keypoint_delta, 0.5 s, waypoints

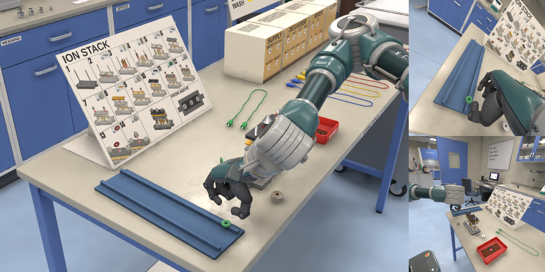R 45 583 716, -1 100 0, -70 -1 71, 15, tips 17 25 106, 17 68 107, 7 43 73, -10 40 64, -21 39 58. Base. Camera 636, 0 50 87, 100 0 0

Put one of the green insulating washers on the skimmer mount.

R500479499494499502505500500t500500501i500500501m500500501r500500501l500500501 B500500500
